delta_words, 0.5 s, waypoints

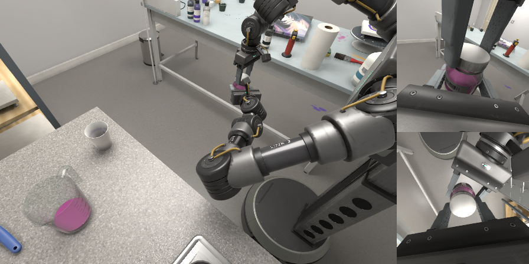R 200 509 720, -1 100 0, -71 -1 -71, 56. L 199 568 729, -7 26 96, 100 0 7, 66. Camera 652, 2 77 64, 100 -3 0

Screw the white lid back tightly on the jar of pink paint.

R down 3 away 1 cw 65 close 6 L up 1 tipaway 0 close 8
